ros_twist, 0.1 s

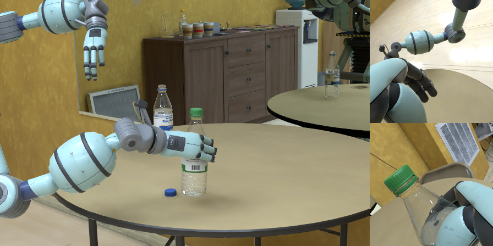R 427 -656 888, 85 34 -41, 36 -93 -3, 34, tips 15 20 123, 21 69 124, 4 70 124, -13 77 121. L 450 -217 1034, 0 0 -100, 69 73 0, 50, tips 15 -15 125, 24 -79 125, 6 -80 125, -10 -40 66. Camera -678 -1660 1294, 71 67 -22, 68 -73 -3

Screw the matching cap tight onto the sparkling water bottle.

right_twist: {linear: {x: -0.007, y: -0.223, z: -0.002}, angular: {x: -0.01, y: 0.05, z: -0.37}}
right_gripper: {position: 0.020}
right_thumb: {thumb_x: 0.000, thumb_y: 0.000, thumb_z: 0.000}
right_index: {index_x: 0.000, index_y: 0.000, index_z: 0.000}
right_middle: {middle_x: 0.000, middle_y: 0.000, middle_z: 0.000}
right_ring: {ring_x: 0.000, ring_y: 0.000, ring_z: 0.000}
left_twist: {linear: {x: 0.000, y: 0.000, z: 0.000}, angular: {x: 0.00, y: 0.00, z: 0.00}}
left_gripper: {position: 0.050}
left_thumb: {thumb_x: 0.000, thumb_y: 0.000, thumb_z: 0.000}
left_index: {index_x: 0.000, index_y: 0.000, index_z: 0.000}
left_middle: {middle_x: 0.000, middle_y: 0.000, middle_z: 0.000}
left_ring: {ring_x: 0.000, ring_y: 0.000, ring_z: 0.000}
